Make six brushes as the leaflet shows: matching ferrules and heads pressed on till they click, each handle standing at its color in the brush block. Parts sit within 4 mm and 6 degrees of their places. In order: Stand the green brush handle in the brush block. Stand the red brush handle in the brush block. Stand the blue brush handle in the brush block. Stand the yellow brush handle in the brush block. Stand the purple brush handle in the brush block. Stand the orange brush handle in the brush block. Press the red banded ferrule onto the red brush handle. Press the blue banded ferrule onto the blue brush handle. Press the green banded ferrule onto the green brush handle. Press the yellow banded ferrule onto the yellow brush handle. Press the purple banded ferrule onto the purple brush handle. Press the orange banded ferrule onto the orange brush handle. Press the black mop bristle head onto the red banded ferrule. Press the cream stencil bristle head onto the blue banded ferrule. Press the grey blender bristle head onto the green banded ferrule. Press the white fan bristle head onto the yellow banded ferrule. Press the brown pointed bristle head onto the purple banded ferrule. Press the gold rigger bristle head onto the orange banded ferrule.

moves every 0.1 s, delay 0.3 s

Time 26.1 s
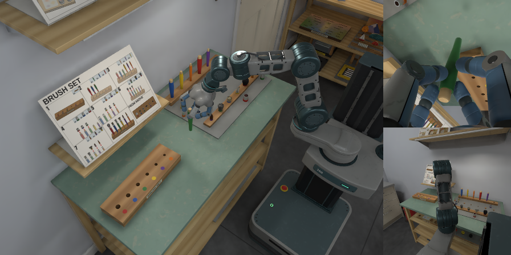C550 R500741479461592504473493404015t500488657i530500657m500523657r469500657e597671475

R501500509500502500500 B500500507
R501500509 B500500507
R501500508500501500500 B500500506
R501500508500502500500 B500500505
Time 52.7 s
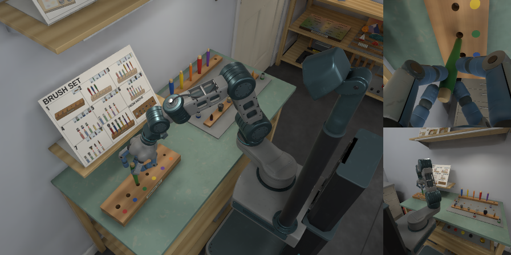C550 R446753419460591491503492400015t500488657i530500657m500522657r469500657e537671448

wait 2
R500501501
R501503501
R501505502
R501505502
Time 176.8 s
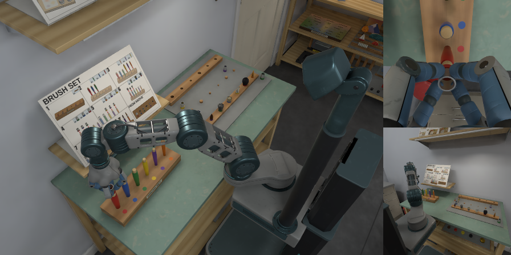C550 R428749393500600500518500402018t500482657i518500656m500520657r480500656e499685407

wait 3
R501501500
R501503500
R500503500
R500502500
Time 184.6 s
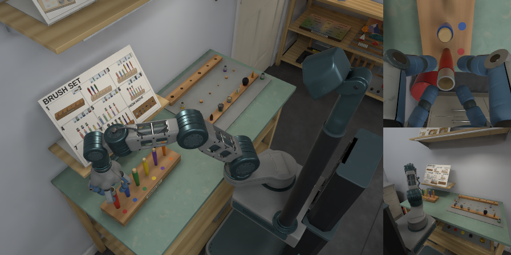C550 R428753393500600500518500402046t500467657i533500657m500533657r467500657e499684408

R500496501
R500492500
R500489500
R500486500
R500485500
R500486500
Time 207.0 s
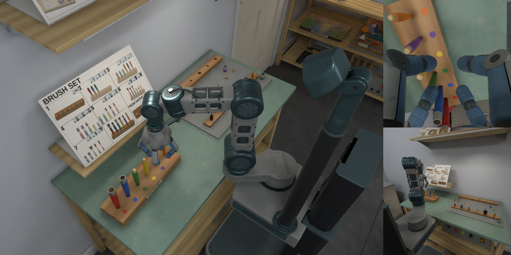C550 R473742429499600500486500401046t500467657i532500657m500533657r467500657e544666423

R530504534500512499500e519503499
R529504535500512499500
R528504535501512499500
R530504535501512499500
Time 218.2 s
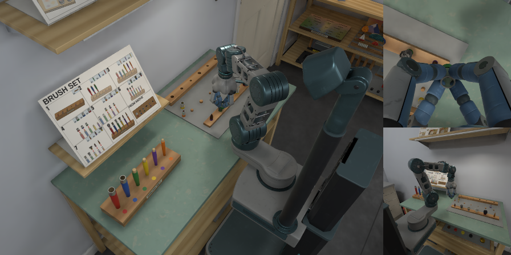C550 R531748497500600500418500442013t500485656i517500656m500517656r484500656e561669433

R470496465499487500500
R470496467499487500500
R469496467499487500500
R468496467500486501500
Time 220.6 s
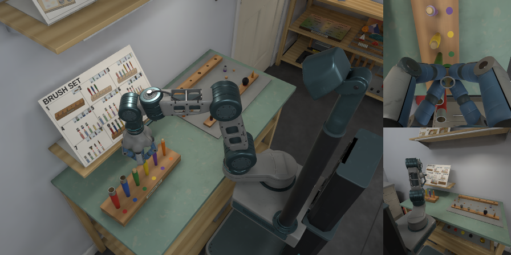C550 R450740420500600500516500401013t500485656i516500656m500517656r484500656e522670422

R497514499
R499509500
hold
Rt500518490
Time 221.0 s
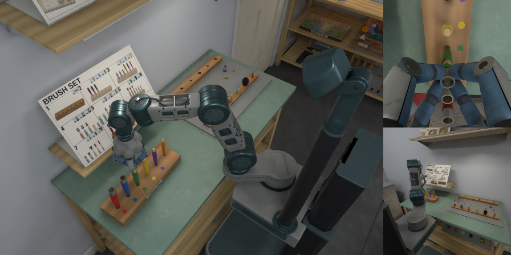C550 R444747418500600500519500402013t500485656i516500656m500517656r484500656e516672421

hold
hold
hold
hold
R500500500
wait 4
R500502500
R500504499
hold
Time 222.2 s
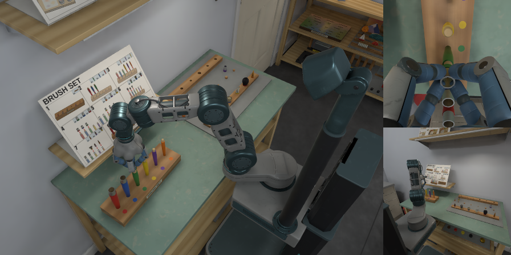C550 R444748418499600500518500402013t500485656i516500656m500517656r484500656e516672421

R501501499
R501501500
R500502500
R500503500
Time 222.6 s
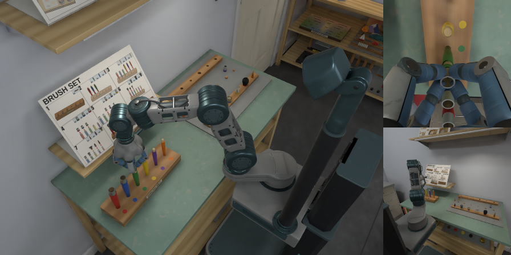C550 R444749418499600500518500402013t500485656i516500656m500517656r484500656e516672421

R500503500
R500502500
R500503501
R500503500
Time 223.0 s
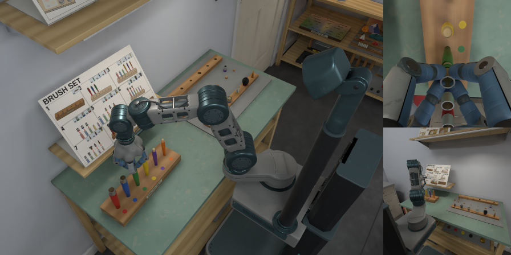C550 R444750418500600500518500402013t500485656i516500656m500517656r484500656e516672421

R500503500
hold
hold
hold
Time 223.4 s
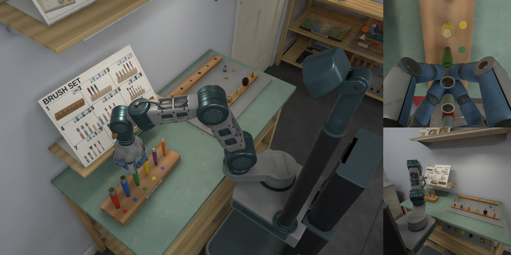C550 R444751418499600500518500402013t500485656i516500656m500517656r484500656e515672421

R500501500
R500503500
R500504500
R500504500
R500504500
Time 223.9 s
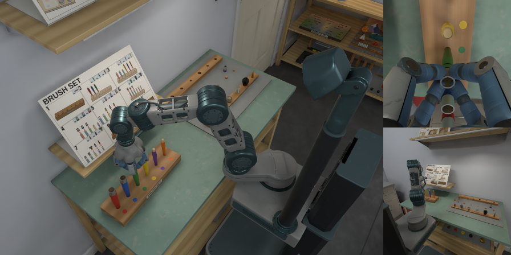C550 R444752418500600500518500402013t500485656i516500656m500517656r484500656e515672421

R500504500
R500505500e499501496
R500506501m500468478r529500481
hold
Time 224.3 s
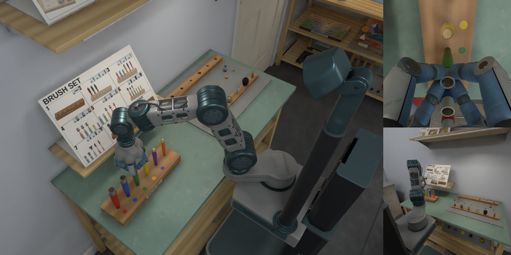C550 R444753418499600500518500402013t500485656i516500656m500517656r484500656e515672421

R500506501
hold
hold
hold
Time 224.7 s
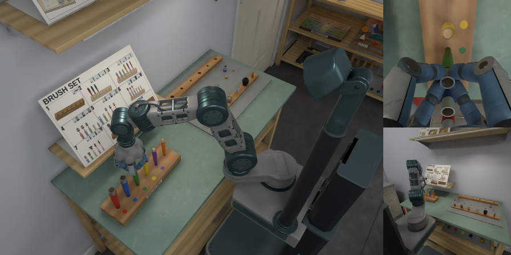C550 R444753418499600500518500402013t500485656i516500656m500517656r484500656e515673420

R500505500
R500503500
R500500500
R500498501
R500497501
R500496500
hold
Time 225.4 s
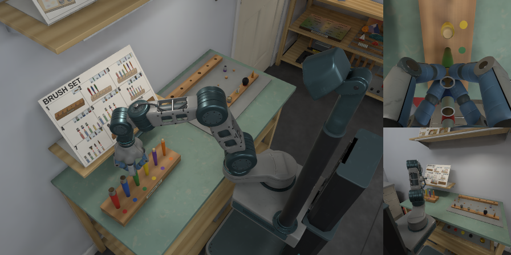C550 R444753418500600500518500402013t500485656i516500656m500517656r484500656e515673420

hold
hold
R500502500
R501503500
hold
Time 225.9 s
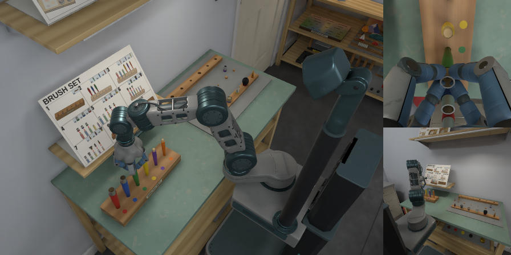C550 R444752418500600500518500402013t500485656i516500656m500517656r484500656e515673420

R500501500
hold
hold
Rt500513493i479500487m500475484r522500486
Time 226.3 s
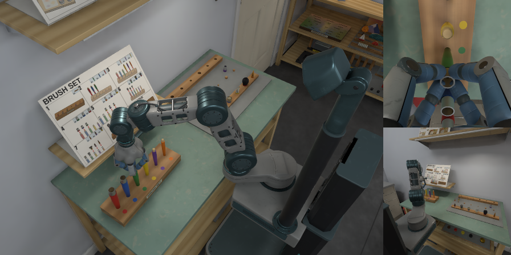C550 R444753418500600500518500402013t500485656i516500656m500517656r484500656e515673420

Rt500505498i492500496m500491496r508500496
Rt500499500i501500500m500501500r499500500
Rt500497500i503500500m500503500r497500500
R500500501t500495500i505500500m500505500r495500500
Rt500486500i514500500m500513500r487500500
Rt500487501i513500501
Ri509500501m500508501r491500501
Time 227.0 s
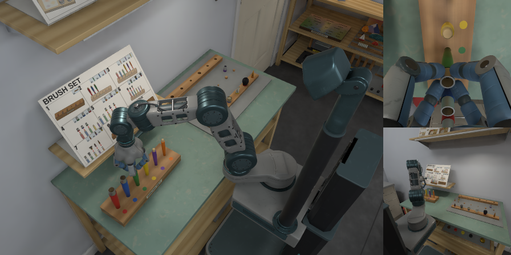C550 R444753418499600500518500402020t500481656i520500656m500521656r481500656e515673420

Ri503500501
hold
hold
hold
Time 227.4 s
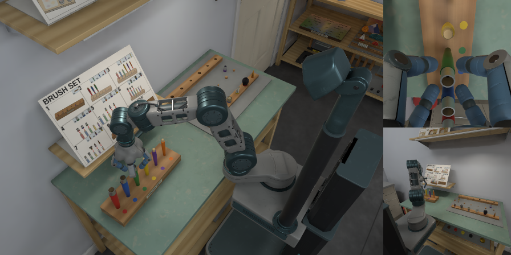C550 R444753418499600500518500402044t500468657i531500657m500532657r469500657e515673420

hold
R500498500
R500496500
R500492500
R501489500
R501486500
R500485500
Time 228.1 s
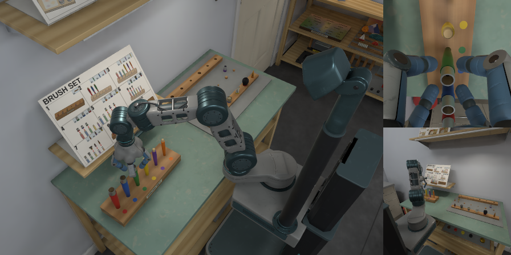C550 R444751418499600500518500402044t500468657i531500657m500532658r469500657e515672420

R500487500
R500490500
R500492500
R500495500
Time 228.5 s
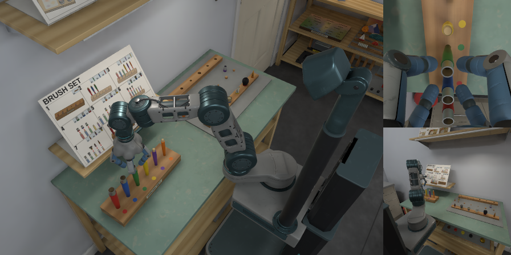C550 R444745418499600500518500402044t500468657i531500657m500532658r469500657e516672421

hold
hold
R500500500
hold
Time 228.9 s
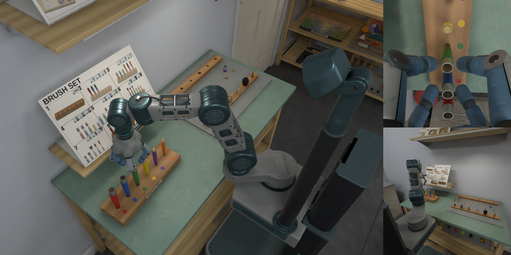C550 R444743418499600500518500402044t500468657i531500657m500532658r469500657e517672421

hold
R503500502500501500500
R507499505500502500500
R514498510500504500500
R521498514500505500500
R529498520500507500500
R534497525500509499500
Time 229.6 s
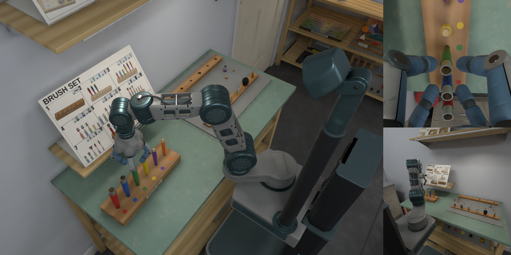C550 R447743420499600500515500401044t500468657i531500657m500532658r469500657e520671421

R536497527500510499500
R536498528500510499500
R534499530500511499500e529496503
R532501533500511500500
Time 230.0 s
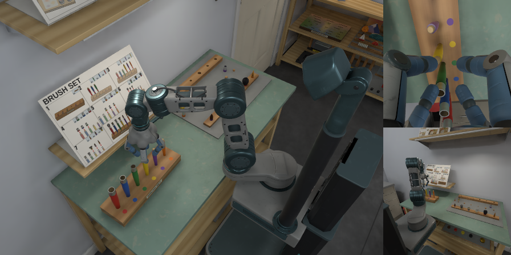C550 R461742430499600500503500400044t500468657i531500657m500532658r469500657e533667425

R530503534500510499500
R529504536500510499500
R528505536500511499500
R527505535500511499500
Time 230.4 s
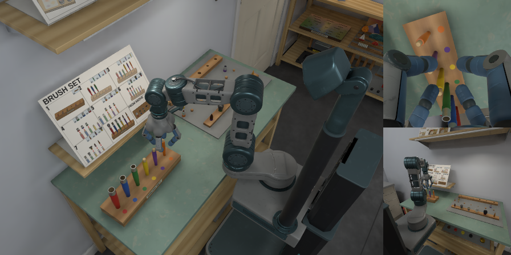C550 R475742444499600500488500401044t500468657i531500657m500532658r469500657e545666427

R526505537501511499500
R526506539501511500500
R527506539500511500500
R527505538500511500500e504501505
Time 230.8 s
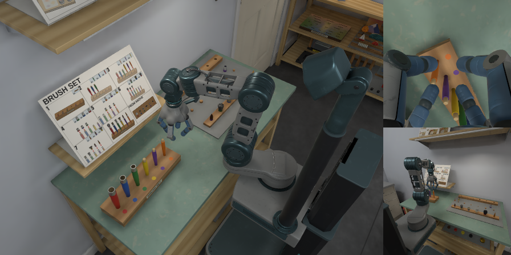C550 R486744459500600500472500404044t500468657i531500657m500532658r469500657e551666430

R526506538500511499500
R525507537501511499500
R525507538501511500500
R525506537500511500500
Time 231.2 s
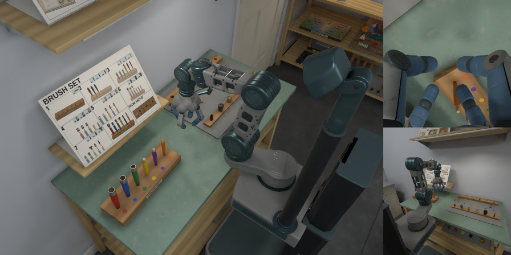C550 R497747476499600499456499410044t500468657i531500657m500532658r469500657e553667433

R522507537500511500500
R517509538501511500500
R509510538501510499500
R502511538500508499500
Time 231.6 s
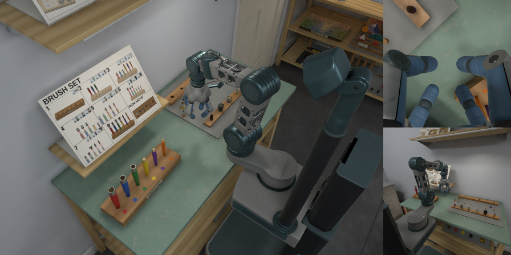C550 R508750492499600499442499418044t500468657i531500657m500532658r469500657e553666439

R495513540500508500500
R490513542501508501500
R486513541501507500500
R483514540501507500500
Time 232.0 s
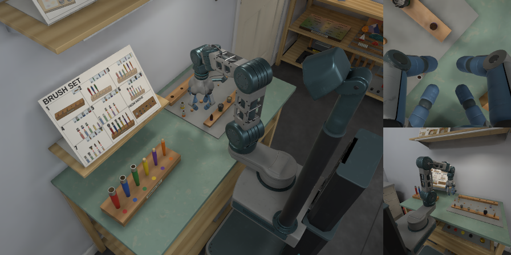C550 R509755509500600499432499427044t500468657i531500657m500532657r469500657e547666453

R478514536501505501500
R473512532501503501500
R471512526
R471514520
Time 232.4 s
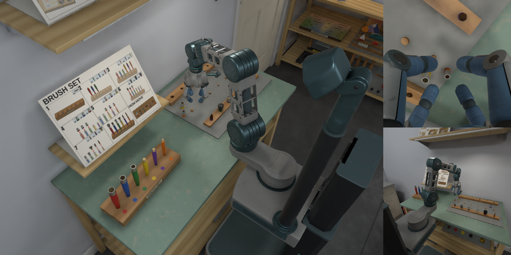C550 R502761526500600499425500434044t500468657i531500657m500532657r469500657e539671469

R477514514
R483514509
R489511505
R493507502
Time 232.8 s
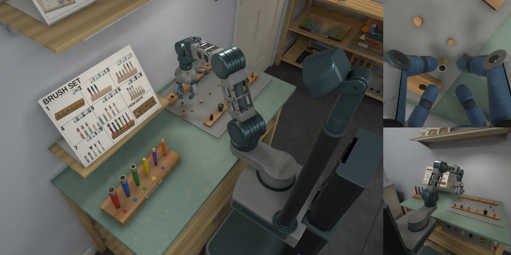C550 R491767535500600499424500435044t500468657i531500657m500532658r469500657e531678480

hold
R499500500
hold
hold
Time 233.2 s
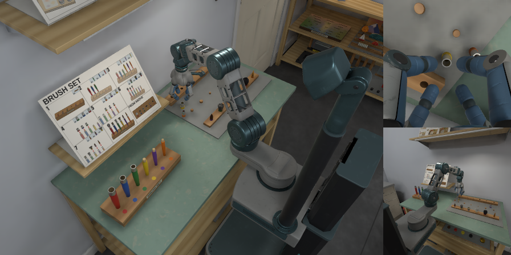C550 R487770536500600500424500435044t500468657i531500657m500532657r469500657e528680482

R500502500
R500504500
R501508500
R501512501
R501517501
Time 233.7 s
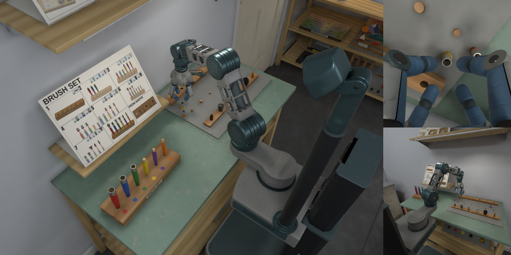C550 R487771537499600500424500435044t500468657i531500657m500532658r469500657e528680482

R500521501
R500521501
R500519500
R500515500
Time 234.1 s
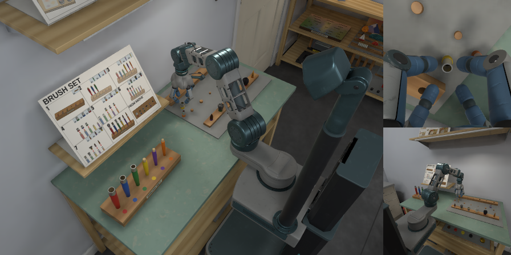C550 R488778537500600500424500435044t500468657i531500657m500532658r469500657e527682484

R500512500
R499508500
R500504499
R500502499
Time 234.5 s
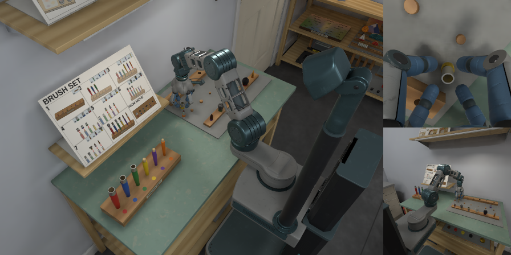C550 R488785537500600500424500435044t500468657i531500657m500532658r469500657e526685486

hold
hold
hold
Rt500506500i494500500m500494500r506500500
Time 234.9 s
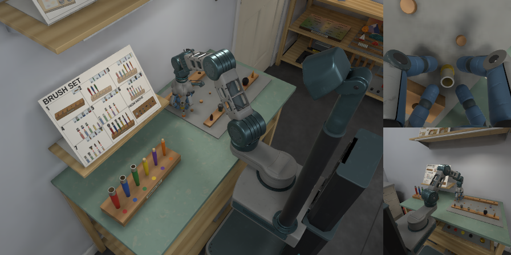C550 R487786537500600500424500435044t500468657i531500657m500532658r469500657e525685487

Rt500512500i488500500m500488500r512500500
Rt500512500i488500500m500488500r512500500
Rt500511500i488500500m500488500r512500500
Rt500506497i491500496m500491496r509500496
Rt500504500i496500500m500496500r504500500
